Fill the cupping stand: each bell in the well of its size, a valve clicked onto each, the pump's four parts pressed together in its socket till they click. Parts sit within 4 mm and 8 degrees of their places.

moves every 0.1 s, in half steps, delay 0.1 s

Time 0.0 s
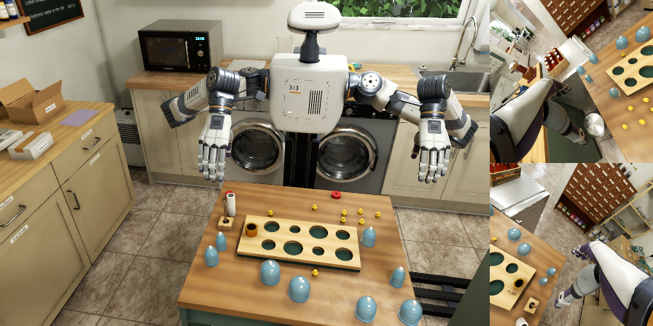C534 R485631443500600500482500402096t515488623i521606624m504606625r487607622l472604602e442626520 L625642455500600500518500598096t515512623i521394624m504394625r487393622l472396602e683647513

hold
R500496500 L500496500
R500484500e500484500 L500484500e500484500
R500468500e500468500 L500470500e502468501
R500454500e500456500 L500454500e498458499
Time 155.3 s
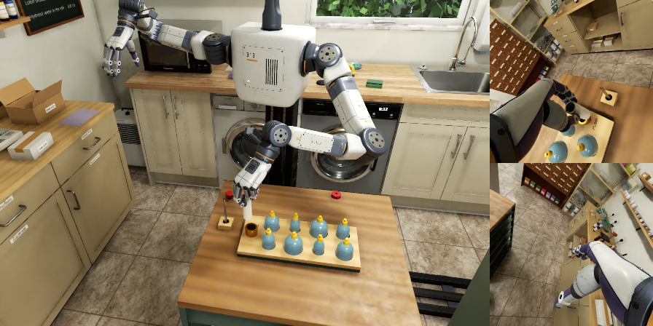C534 R396597550500600500458500409096t515488623i521606624m504606625r487607622l472604602e400588645 L502670450500600500576500565019t515470624i524435625m506436625r490458557l478459551e599643486

hold
hold
hold
hold
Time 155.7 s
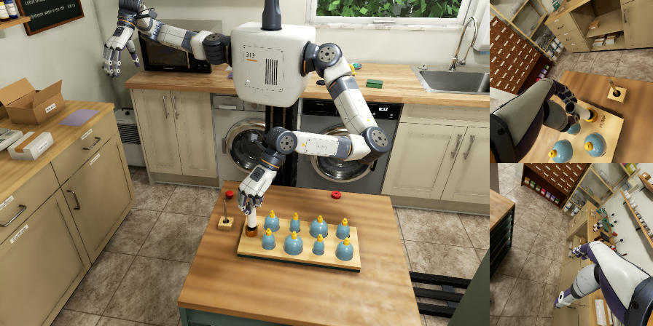C534 R395597550500600500458500409096t515488623i521606624m504606625r487607622l472604602e400588645 L504672448500600500575500566019t515470624i524435625m506436625r490458556l478458551e599643486

hold
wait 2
L500502500500500503500
L502508501503500505500
L503510500505500507500
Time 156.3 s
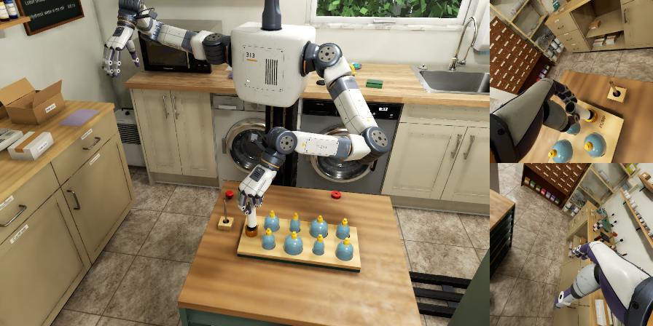C534 R395597550500600500458500409096t515488623i521606624m504606625r487607622l472604602e400588645 L504672448499600501575500566019t515470624i524435625m506436625r490458556l478458551e600644487

L501512498505500507500
L500512500503500503500
L500512500
L500512500
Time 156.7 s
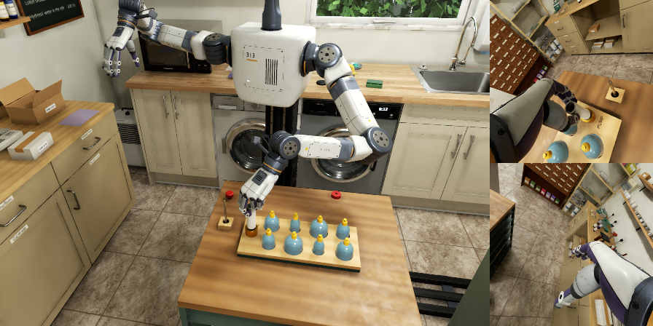C534 R395597550500600500458500409096t515488623i521606624m504606625r487607622l472604602e400588645 L504674448496600503575501566019t515470624i524435625m506436625r490458556l478458551e601644488

L500512500
L500512500
L499512502m500509497
L499512502
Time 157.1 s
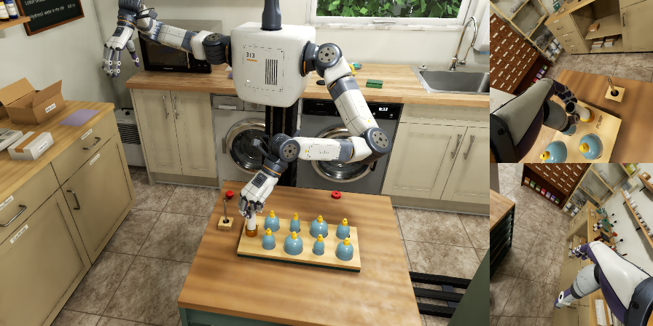C534 R395597550500600500458500409096t515488623i521606624m504606625r487607622l472604602e400588645 L504677448496600503575501566019t515470624i524435625m506436625r490458556l478458551e601645489

L500512500
L500512500
L500512500
L500512500
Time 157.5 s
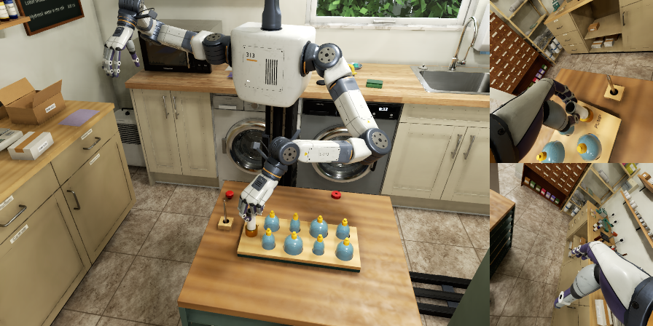C534 R395597550500600500458500409096t515488623i521606624m504606625r487607622l472604602e400588645 L504679448496600504575501566020t515470624i524435625m507436625r490458556l478458551e601646489

L500512500
L500512500
L500512500
L500512500
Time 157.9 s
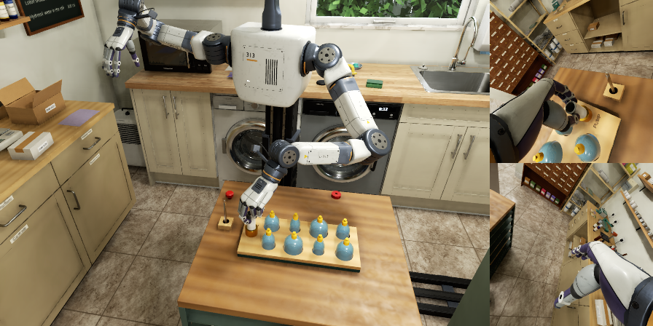C534 R395597550500600500458500409096t515488623i521606624m504606625r487607622l472604602e400588645 L504682448496600503575501566020t515470624i524435625m507436625r490458556l478458551e601647490

L500512500
L500510500
hold
L500502500
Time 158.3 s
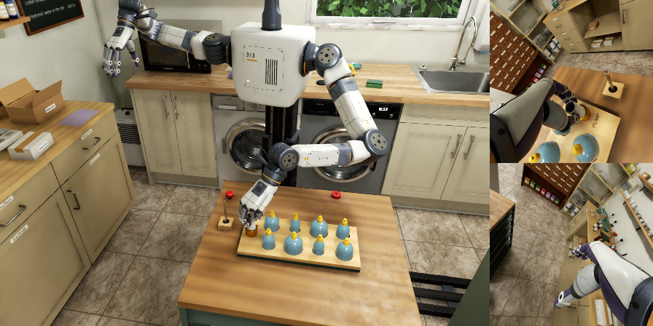C534 R395597550500600500458500409096t515488623i521606624m504606625r487607622l472604602e400588645 L504684448496600503575501566019t515470624i524435625m507436625r490458556l478458551e601648491

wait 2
L500500500t501485496i499509498m499506498
Lt500496499i500503499m500502499
Lt500501500i500499500m500499500
Lt500503500i500496500m501497500
Lt500505500i500494500m500494500r500500501
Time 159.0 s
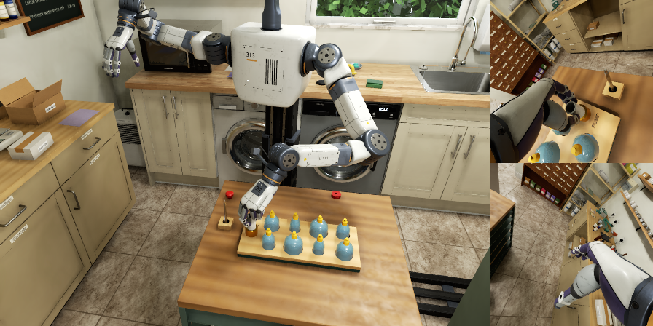C534 R395597550500600500458500409096t515488623i521606624m504606625r487607622l472604602e400588645 L504684448496600503575501566023t515472624i524434625m507435625r490458556l478458551e601648491

L500496500t500508500i500492500m500490500r500502503l500501504
L500484500i500495500m499493500r500502506l500501503
L500468500t501503500m500497500r500501504l500502506
L500460500
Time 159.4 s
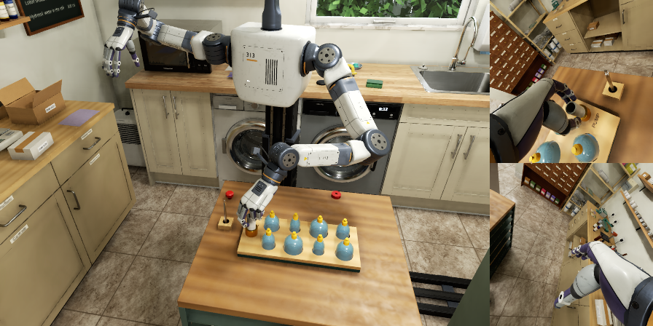C534 R395597550500600500458500409096t515488623i521606624m504606625r487607622l472604602e400588645 L504682448496600503575501566038t514480624i524427625m506426625r490460561l478460554e601647490

L500462500r500500502l501501504
L500476500
Lr500500502
Lr500500502l500500501
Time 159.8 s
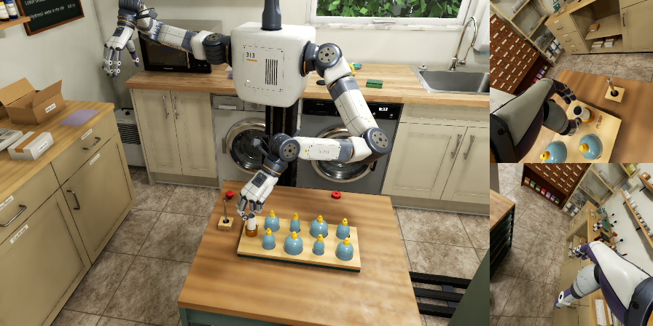C534 R395597550500600500458500409096t515488623i521606624m504606625r487607622l472604602e400588645 L504676448496600503575501566038t515480624i524427625m507426625r490459563l479461559e601645488

Lr500500502
hold
Lt500503501i499495501m499504498r500500501
Lt500513502i497485502m498517487
Lt500524500i494475500m499529467
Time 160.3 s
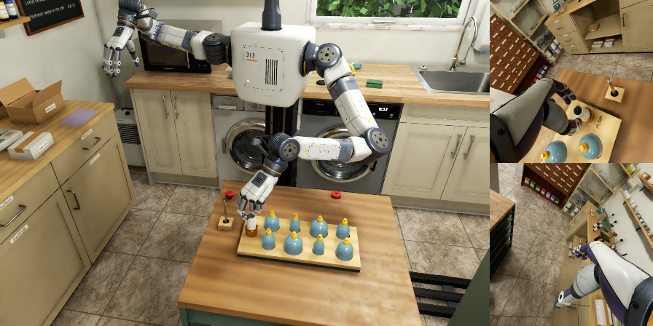C534 R395597550500600500458500409096t515488623i521606624m504606625r487607622l472604602e400588645 L504676448496600503575501566043t515484626i523420627m506433621r490460565l478461560e601645488

Lt500526498i493477498m500523459
Lt500520497i494484496m501511466
Lm501503485
Lm501501494
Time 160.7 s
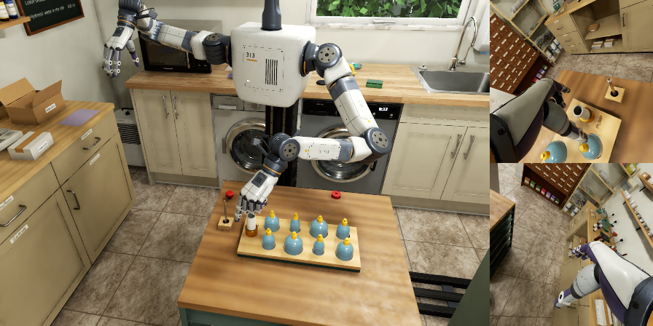C534 R395597550500600500458500409096t515488623i521606624m504606625r487607622l472604602e400588645 L504676448496600503575501566069t515512623i515398625m506457577r490460565l478461560e601645488

Lm500500497
L496498502t500495501i500505500
L476486516498502499500t500489501i500511500
L451472534t500485501
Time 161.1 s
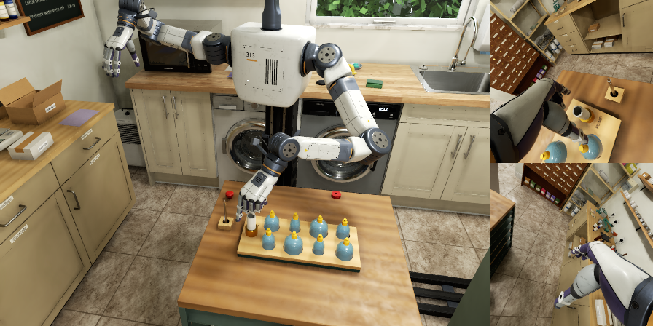C534 R396597550500600500458500409096t515488623i521606624m504606625r487607622l472604602e400588645 L502675449496600503576501566061t515507624i515405627m506457575r490460566l478461560e599645488

L428472549495502496500t500487500i500505498
L417482559497504495500t500488500i500508499e425506484
L425498552497504495500t500487500i500512500
L441508540t500487500i500513500
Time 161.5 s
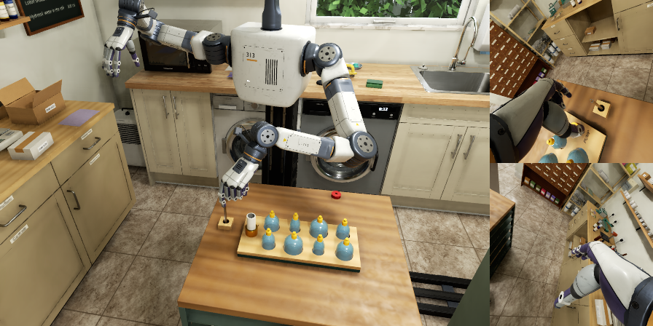C534 R395597550500600500458500409096t515488623i521606624m504606625r487607622l472604602e400588645 L487671460499600501577500564038t515490624i515417625m506457575r490460566l478461560e585647485

L469510521498500499500t500489500i500512500
Lt500491500i500512500
Lt500492500i500511500
Lt500491500i500505500
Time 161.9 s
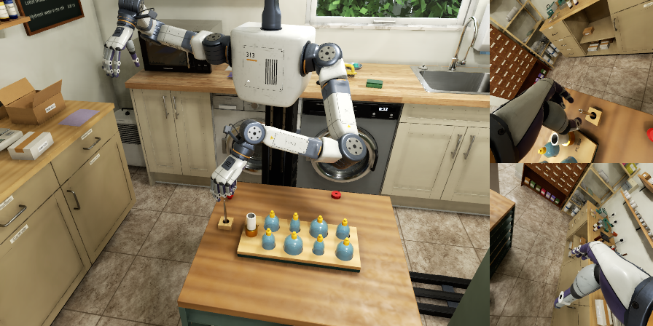C534 R395597550500600500458500409096t515488623i521606624m504606625r487607622l472604602e400588645 L483672463500600500577500564018t515477624i515432625m506457574r490460566l478461560e581648486

Lt500497500i500504500
Lt500496500
Lt500498499i500504499
L499510502t500497500i500501500
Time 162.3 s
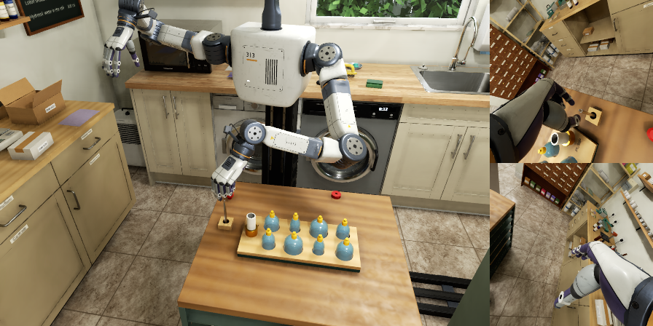C534 R395598550500600500458500409096t515488623i521606624m504606625r487607622l472604602e400588645 L483672463500600500577500564010t515472624i516436625m506457574r490460566l478461560e581648486

L497526503t500494499i500506499m500499499l501500499
L496538505t501487496i502513496m500500497r500500497l501500497
L497538503t500501500i500499500m500499500r500500501l501500500
L497528500m500500501l500500501
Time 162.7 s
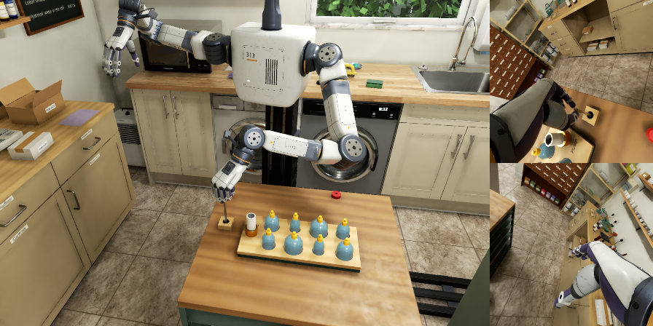C534 R395597550500600500458500409096t515488623i521606624m504606625r487607622l472604602e400588645 L482678463500600500577500564000t516463622i517444623m506457573r490460564l479461558e581650488

L500516500t499508502i498491502r500500502
Lt500503501i499497501
hold
hold
Lt500494500i501505500
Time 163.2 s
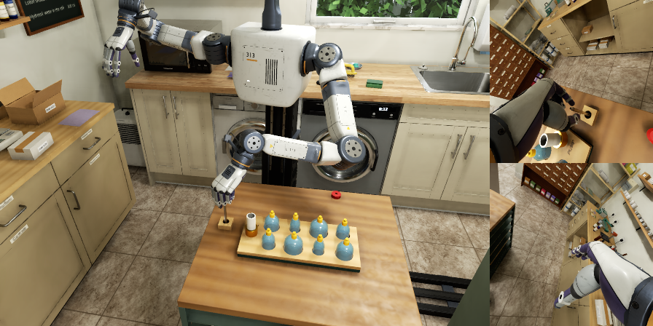C534 R395597550500600500458500409096t515488623i521606624m504606625r487607622l472604602e400588645 L482680463500600500577500564009t515471624i515436626m506456574r490460566l479461560e582651488

L500502497
Lt500494500i501506500
Lt500495500i500505500
Lt500496500i500505500
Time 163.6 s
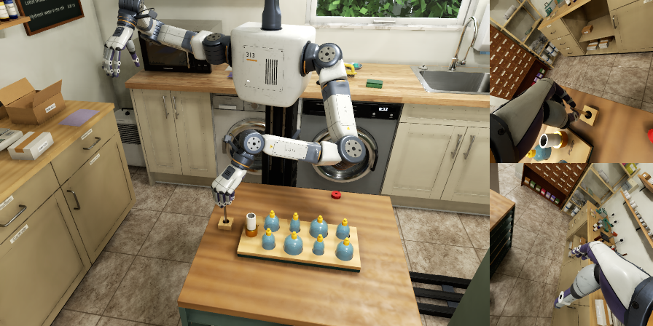C534 R395597550500600500458500409096t515488623i521606624m504606625r487607622l472604602e400588645 L482681463500600500577500564000t515464625i516443626m506456574r490460566l479461560e582651488

Li500505500
Lt500495498i501506498r500500499
L500496500t501489496i502511495m500500497r500500497l500500498
L500476500t502485494i503514493l501500497
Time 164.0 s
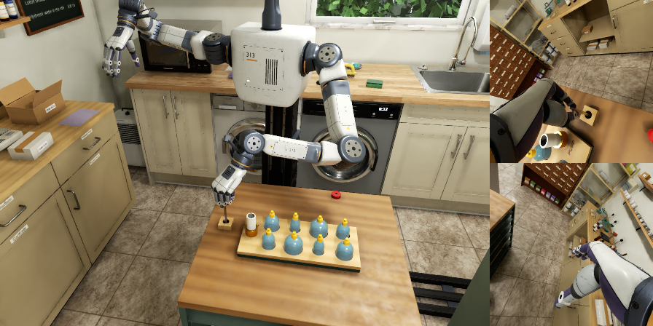C534 R395597550500600500458500409096t515488623i521606624m504606625r487607622l472604602e400588645 L482681463500600500577500564000t515463624i516445626m506456573r490460565l479461559e582651488

L503448500m500500497r500500497
L513424490t501486495i502514495m500500497r500500497l501499497
L528414479m500500497r500500497
L546418466500498500500m500500497r500500497l500500498
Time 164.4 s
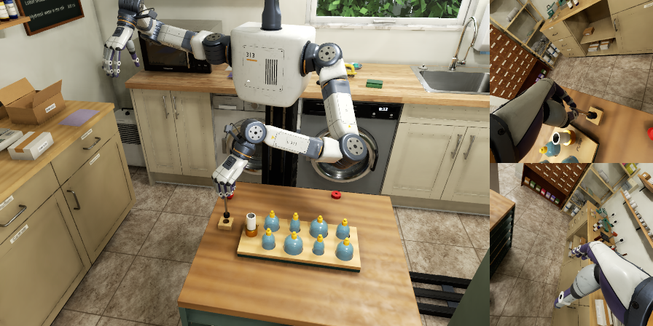C534 R395598550500600500458500409096t515488623i521606624m504606625r487607622l472604602e400588645 L485667461500600500577500564000t515462624i516445626m506456569r490460561l479460555e582646484

L563428456m500500497r500500497l500500498
L571438449e554458482
L566446451500498500500m500500497r500499498l500499498
L553460461
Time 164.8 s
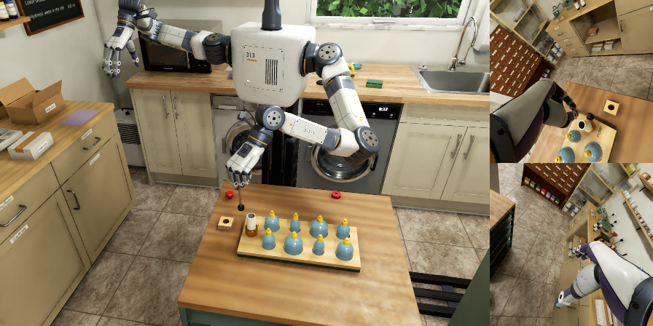C534 R396597550500600500458500409096t515488623i521606624m504606625r487607622l472604602e400588645 L498653451500600499576501565000t515462624i516445626m506456566r490460558l479460553e592638481

L539476472m500500497r500499498l500499498
L520494485
L507504495501498498500
L500510500t502486495m500499499r499498499l500499500
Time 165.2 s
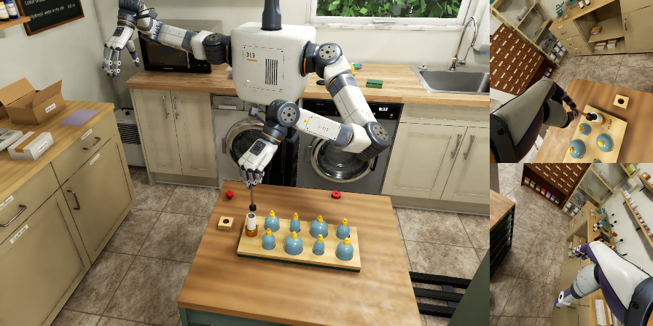C534 R395597550500600500458500409096t515488623i521606624m504606625r487607622l472604602e400588645 L504650447500600500576500565000t515462624i516445626m506456563r491459556l478459551e596636481

L499510502500500500500
L500508500
L500506500
L500506500
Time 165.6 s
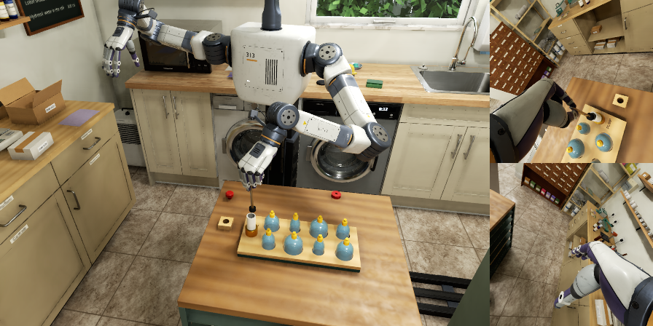C534 R395597550500600500458500409096t515488623i521606624m504606625r487607622l472604602e400588645 L504652447500600500576500565000t515462624i516445626m506455563r490457556l478458551e596637481

L500506500
L500504500
L500502500
L500502500
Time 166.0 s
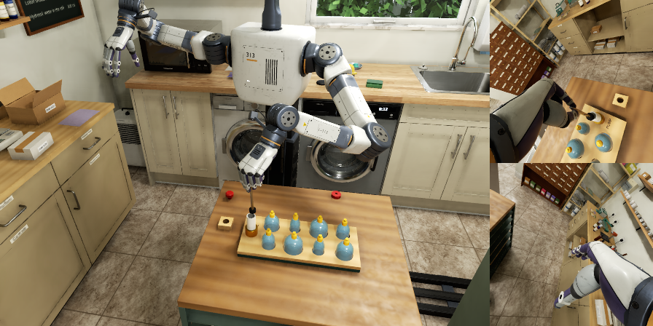C534 R395597550500600500458500409096t515488623i521606624m504606625r487607622l472604602e400588645 L504653447500600500576500565000t515462624i516445626m506455563r490457556l478458551e596637481

hold
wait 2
L498502499
L494504498
L491506498
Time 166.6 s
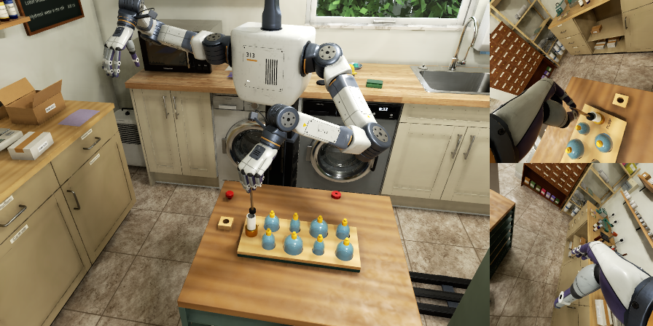C534 R395597550500600500458500409096t515488623i521606624m504606625r487607622l472604602e400588645 L503654447500600500576500566000t515462624i516445626m506455563r490457556l478458551e596637481

L494508498
L498510499
L500510500
L500508500
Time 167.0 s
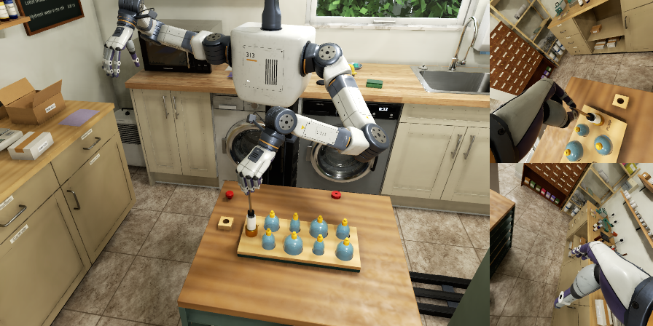C534 R395597550500600500458500409096t515488623i521606624m504606625r487607622l472604602e400588645 L502656447500600500576500566000t515462624i516445626m506455563r490457556l478458551e596638482

L500508500
L500508500
L500506500
L500504500
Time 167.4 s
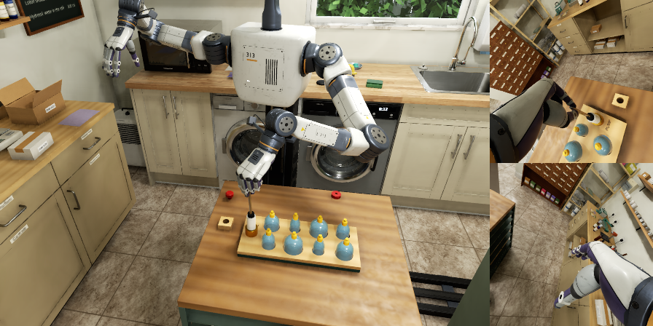C534 R395597550500600500458500409096t515488623i521606624m504606625r487607622l472604602e400588645 L502657447500600500576500565000t515462624i516445626m506455563r490457556l478458551e596639482

hold
Lt503487496
hold
hold
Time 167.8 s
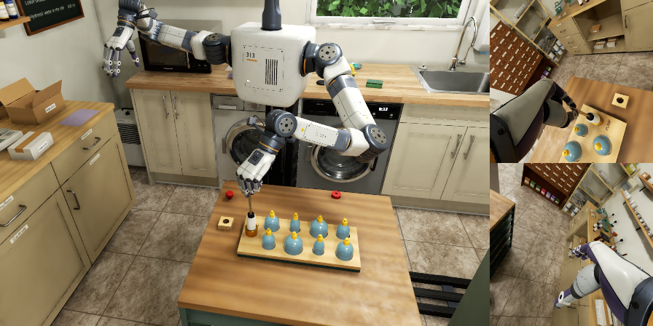C534 R395597550500600500458500409096t515488623i521606624m504606625r487607622l472604602e400588645 L502657447500600500576500565000t515462624i516445626m506455563r490457556l478458551e596639482

hold
L500512500
L502526501
L503538503499500502500
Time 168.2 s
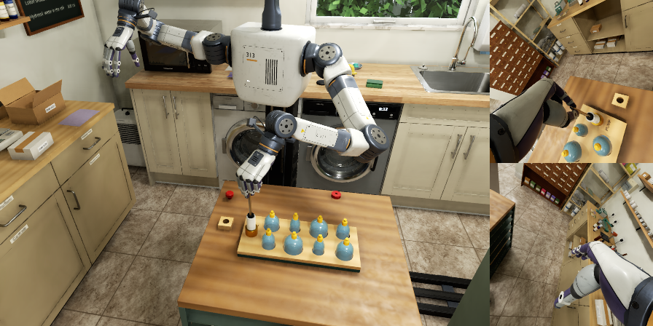C534 R395597550500600500458500409096t515488623i521606624m504606625r487607622l472604602e400588645 L502660447500600500576500566000t516462624i516445626m506455563r490457556l478458551e596640483

L502542501
L502544501500500503500
L502544501500500503500
L502542501497500503500
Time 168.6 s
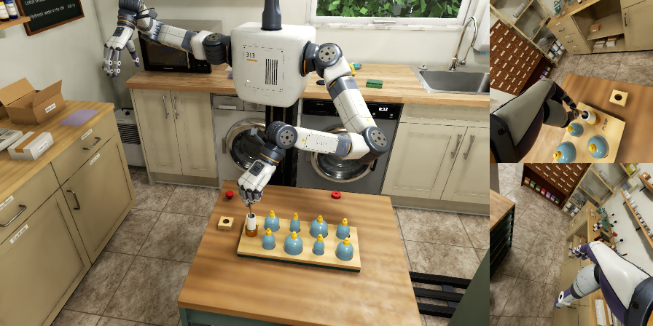C534 R395597550500600500458500409096t515488623i521606624m504606625r487607622l472604602e400588645 L503669447498600500576502565000t516462624i516445626m506455563r490457556l478458551e599644486

L502538501497500503500
L503530500
L503522500
hold
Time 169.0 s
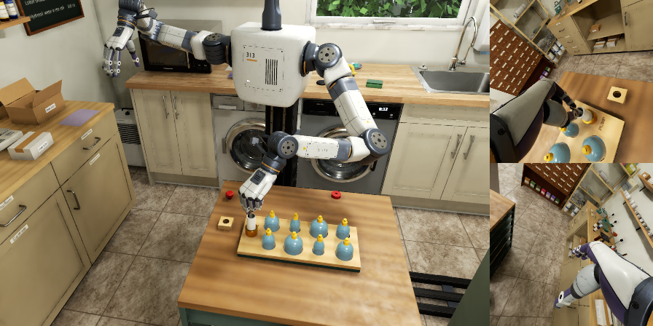C534 R395597550500600500458500409096t515488623i521606624m504606625r487607622l472604602e400588645 L503676447497600499576503565000t516462624i516445626m506455563r490457556l478458551e600646489

L500504500
hold
hold
Lt501490497i502511496
L500498500t500496499i500504499
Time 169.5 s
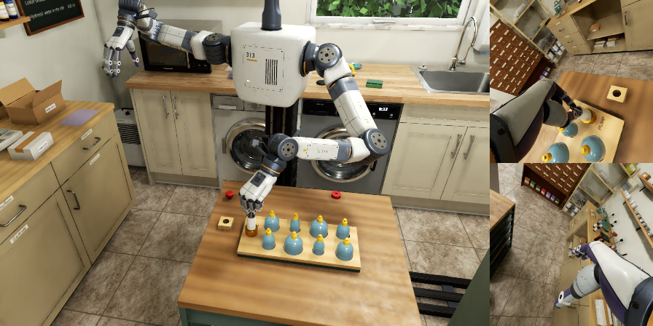C534 R395597550500600500458500409096t515488623i521606624m504606625r487607622l472604602e400588645 L503676447497600499576503565000t516463624i516445626m506455563r490457556l478458551e600646489

Lt500501500i500499500
Lt500503500i499497500
Lt500505500i499495500
L500496500t500509499i499490499m500501505r500502504l501502503
